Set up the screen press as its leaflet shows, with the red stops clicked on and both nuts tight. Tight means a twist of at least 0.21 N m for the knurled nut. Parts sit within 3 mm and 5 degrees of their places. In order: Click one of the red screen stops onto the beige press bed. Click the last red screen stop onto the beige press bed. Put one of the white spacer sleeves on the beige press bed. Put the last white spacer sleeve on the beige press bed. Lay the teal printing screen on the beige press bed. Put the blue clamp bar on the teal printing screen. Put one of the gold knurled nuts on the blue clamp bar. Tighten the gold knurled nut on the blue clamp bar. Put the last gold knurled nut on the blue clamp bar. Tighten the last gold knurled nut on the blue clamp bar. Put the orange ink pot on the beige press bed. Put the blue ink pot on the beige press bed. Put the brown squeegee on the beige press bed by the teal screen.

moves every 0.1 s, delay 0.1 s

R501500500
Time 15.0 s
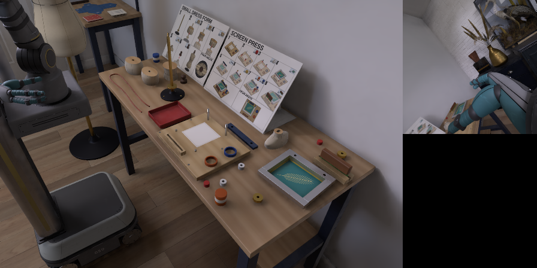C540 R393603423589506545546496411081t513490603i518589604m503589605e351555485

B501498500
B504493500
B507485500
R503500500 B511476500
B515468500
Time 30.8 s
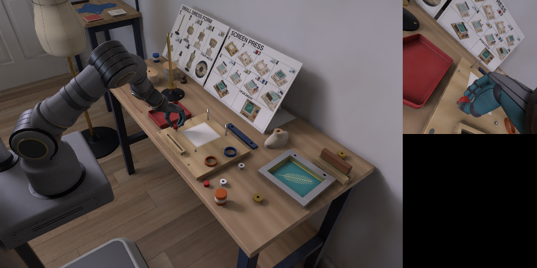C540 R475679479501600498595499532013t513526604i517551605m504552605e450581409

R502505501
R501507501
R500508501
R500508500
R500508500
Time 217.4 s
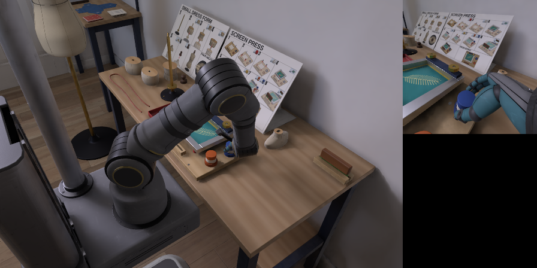C540 R526678448459582540566497575050t513507605i518570605m503570606e510575374

Rm500501500
Rt500500499
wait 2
R501499500
R501498500
R503486499499500500500
R506470499499501499500
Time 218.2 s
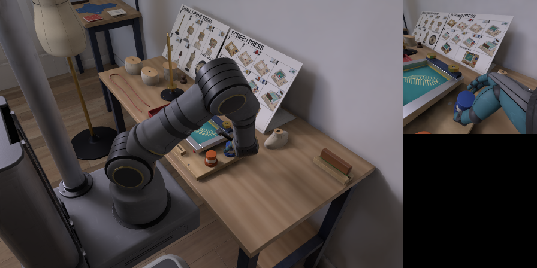C540 R526677448459582539566497575054t513506604i518572605m503572606e509574374

R519461496496502498500
R536462493493503495500t500502501i500499500m500499500
R552470490490504494500t500503500
R563478487488505492500t500507500i500496500m500498499
R569484487488506492500t500502500i500497500m500497500
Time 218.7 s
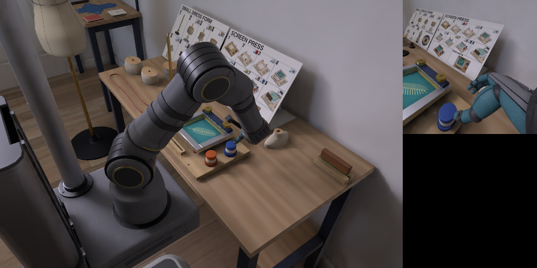C540 R539666445464587534569500573049t513509604i518571605m503571605e501567375

R574489487488506491500t500504500i500495500m500495500
R576492487488507491500t500504500i500495500m500495500
R576494486488507490500i500495500m500495500
R575495485488507490500t500501500i500499500m500498500
R574497485488506489500t500504500i500497500m500498500
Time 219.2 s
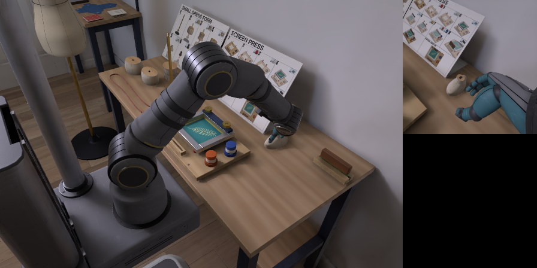C540 R567663439477595522574503567038t513514604i518564605m503565605e505571382

R574499485488506490500t500502500i500498500m500498500
R574501486489507489500t500502500
R574504486489507489500t500506499i500495499m500497499
R574507486489507489500t499500500i499500500m500499500
R569512487490506489500i500501500
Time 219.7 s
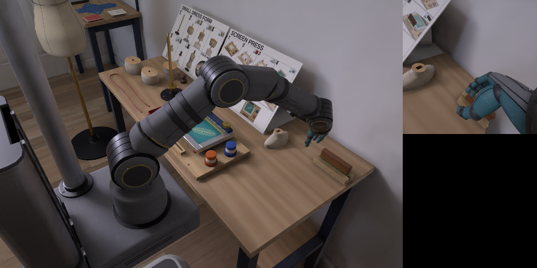C540 R595663433491599509580502560030t513519604i518560605m503562605e513584390

R561517488491506490500
R544517491493504492500t500499500
R526512494
hold
hold
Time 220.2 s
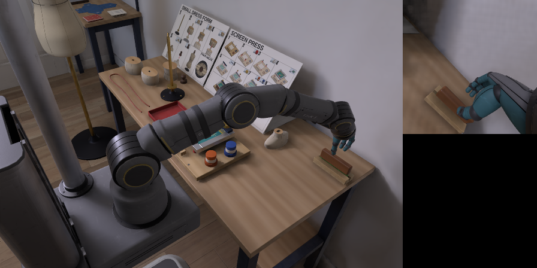C540 R612668430500600500583500556034t512516604i518563605m503563605e520599393

hold
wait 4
R499500500
hold
hold
hold
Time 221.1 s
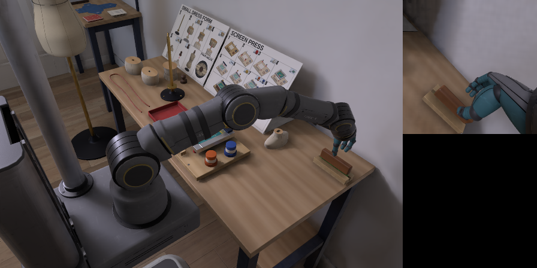C540 R612669430500600500583500556034t512516604i518563605m503563605e520599393

R500501499
R500506499
R501513498
R501518498
R501520498t500502500i500498500m500497500
R500520499i500499500m500499500
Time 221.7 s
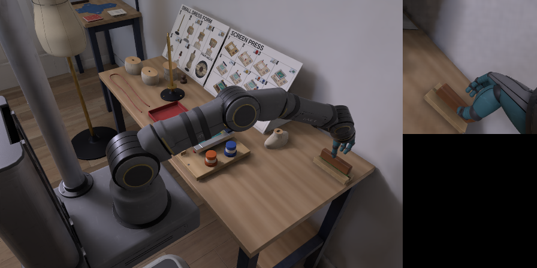C540 R612672429500600500583500556034t512516604i518563605m503562605e520602393

R500519500t501506499i500496499m500498499
R500514500t500504500i500496500m500496500
R500509500i500496500m500495500
Rt500502501i500497501
R499501500t500503500i500496500m500495500
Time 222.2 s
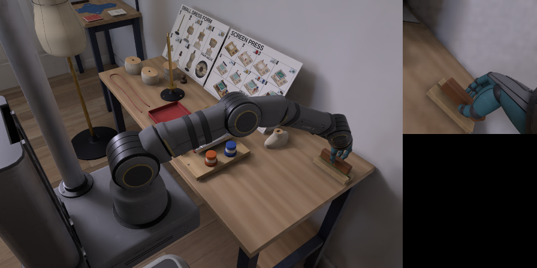C540 R612678429500600500583500556023t513521604i518557605m503557605e521605392

Rt500504500i500495500m500495500
Rt500504500i500495500m500495500
Rt500504500i500495500m500495500
Rt500499500i500495500m500500499
Rt500503499i500498499m500499499
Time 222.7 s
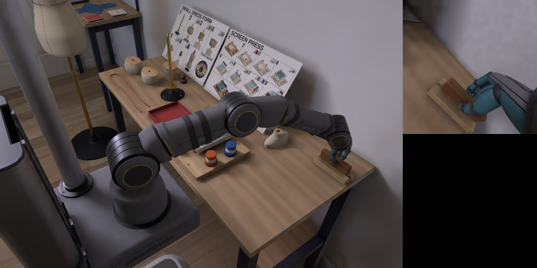C540 R612678429500600500583500556016t513524605i518552606m503552606e521604393

R500500500t500508498i500497499m500498499
Rt501513497i499495498m500496499
Rt501512497i499494498
R500497500500501500500
R500481501501502498500t501509498
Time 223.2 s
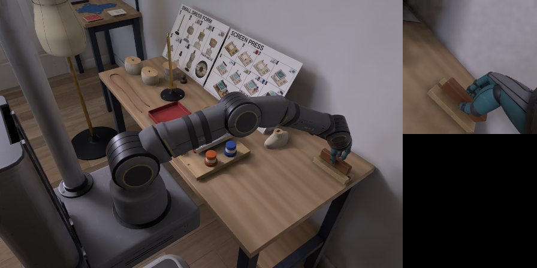C540 R612678429500600500583500556014t513525604i517552605m503552605e521604393

R499462503502504496500t501508498
R493443509504507491500i500495499
R486434516507511487500t501507498
R478436526510514484500
R471443533512515483500t500507498
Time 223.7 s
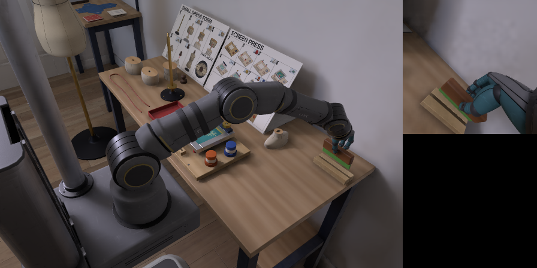C540 R610660434512599505587487547014t513525605i518551606m503551605e513588395

R465453539514515483500i500496498m500497499
R461460542516514484500
R457466545517513485500
R454470547519512486500t500507498
R450474548519509488500
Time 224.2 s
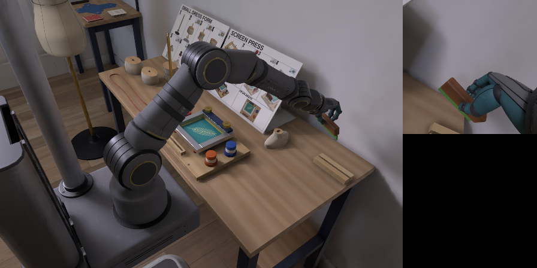C540 R598646448533593519589463527014t513525604i518551605m503551605e498573399

R446478548519505489500
R443483547517501491500e479486499
R440486546516499493500
R437488543514498497500
R434489539511497500500
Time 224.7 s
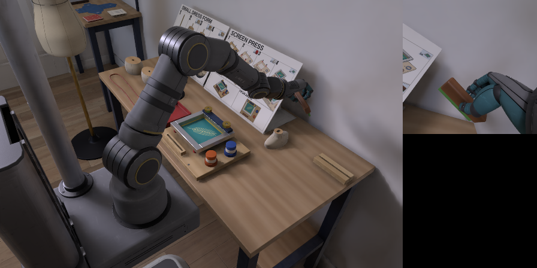C540 R578638467545581537584447512014t513525604i518551605m503551605e489567400

R431492534508495503500
R428495529505494504500
R426499522503492504500
R424502516502491505500
R424506509500491505500
